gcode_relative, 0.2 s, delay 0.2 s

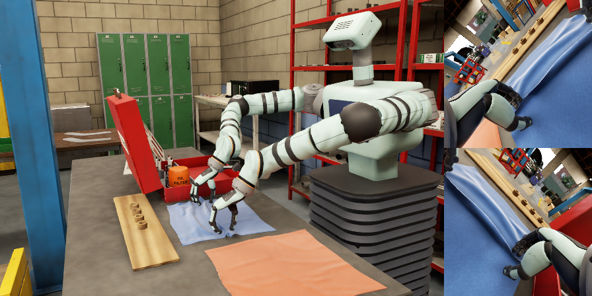R 594 -115 13, 0 1 -100, 100 -5 0, 28, tips 12 15 105, 18 56 105, 4 57 105. L 609 102 13, 0 0 -100, -100 7 0, 27, tips 13 -18 105, 17 -59 106, 4 -55 105. Base. Camera 937 947 448, -35 -91 -22, -93 37 -3

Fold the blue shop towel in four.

T1 G91 G1 X0.0 Y0.0 Z0.0 A0.0 B0.0 C0.0 S12.4
T1 M100 (thumb) 0.0 2.8 0.1
T1 M100 (index) 0.0 -3.8 0.1
T1 M100 (middle) 0.0 -2.7 0.3
T2 G91 G1 X0.0 Y0.0 Z0.0 A0.0 B0.0 C0.0 S10.3
T2 M100 (thumb) 0.0 -3.4 0.1
T2 M100 (index) 0.0 3.2 0.1
T2 M100 (middle) 0.0 2.9 0.1
